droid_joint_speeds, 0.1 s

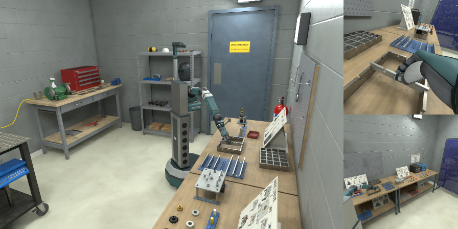R joints 97 70 54 7 46, -2 -814 51, 39 -38 -84, -67 -74 2, 0, tips 17 39 125, 21 54 126, 4 54 125. Torso joints 639. Base. Camera -1108 -2257 900, 36 88 -32, 92 -39 -3

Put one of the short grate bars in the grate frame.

[-0.01, 0.05, -0.04, 0.00, 0.01, 1.00, 0.000, 0.000, 0.000, 0.000, 0.000, 0.000, 0.000, 0.000, 0.000, 0.000, 0.000, 0.000, 0.00]
